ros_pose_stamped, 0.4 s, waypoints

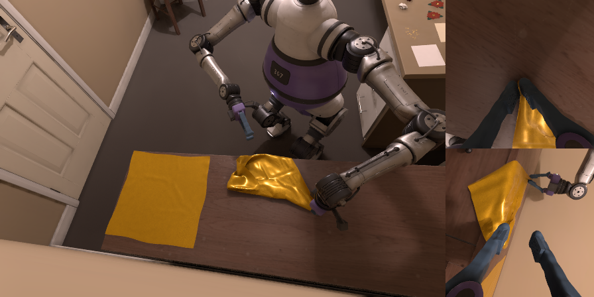R 475 156 870, 29 93 -21, 8 20 98, 34. L 477 525 822, 0 0 -100, 100 -1 0, 1. Camera 754 577 1688, -17 -47 -87, -79 60 -17
right_pose: {position: {x: 0.4750, y: 0.1564, z: 0.8696}, orientation: {x: 0.122, y: 0.769, z: 0.620, w: 0.090}}
right_gripper: {position: 0.0340}
left_pose: {position: {x: 0.4774, y: 0.5245, z: 0.8219}, orientation: {x: -0.710, y: -0.704, z: 0.000, w: 0.001}}
left_gripper: {position: 0.0014}

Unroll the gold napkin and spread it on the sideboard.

right_pose: {position: {x: 0.4457, y: 0.1368, z: 0.8140}, orientation: {x: 0.026, y: 0.742, z: 0.662, w: 0.096}}
left_pose: {position: {x: 0.4915, y: 0.5422, z: 0.8225}, orientation: {x: -0.740, y: -0.673, z: -0.001, w: 0.001}}
left_gripper: {position: 0.0000}
